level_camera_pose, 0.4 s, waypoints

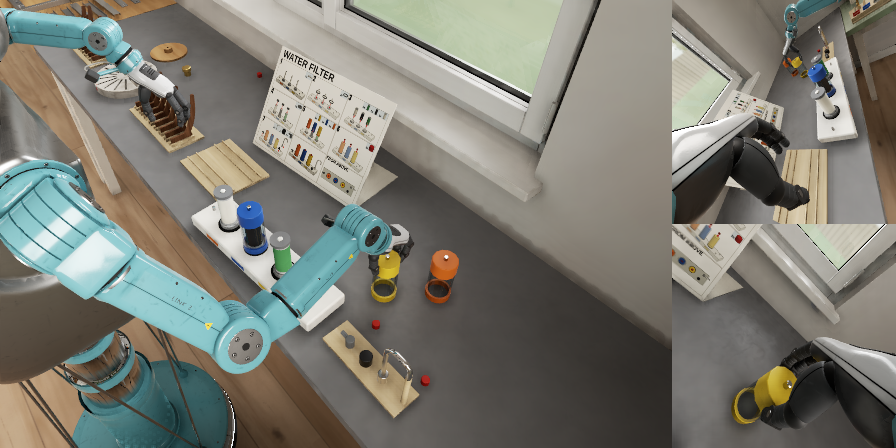R 111 838 672, 0 100 0, 77 0 64, 49, tips 15 13 124, 24 78 126, 6 77 126. L -418 714 1026, 0 100 0, -98 0 18, 62, tips 15 -8 125, 24 -85 126, 6 -85 126. Base. Camera 948, 0 73 68, 100 0 0
R528710418500600500577500564049t500500500i500500500m500500500 L395678507500600500402500518062t500500500i500500500m500500500 B500500500

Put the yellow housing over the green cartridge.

R527699418500600501572500570034t502528494i498484497m500485496 L395678507500600500402500518063i500499500
